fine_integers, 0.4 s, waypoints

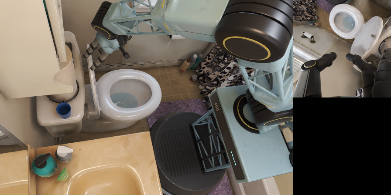R 521 -391 169, -19 -28 -94, 89 35 -29, 28, tips 0 -29 175, 30 123 159, 0 22 177, -30 120 161. Camera 679 184 1017, -26 -35 -90, -96 20 20
52115,-39100,16865,-17013,-25765,5389,2826,0,-2909,17524,3034,12271,15883,0,2246,17701,-3034,12038,16078

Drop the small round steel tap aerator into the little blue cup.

54629,-45018,14562,-23765,-21502,1237,3253,0,-2915,17653,3034,12571,15583,0,2724,17840,-3034,12338,15778
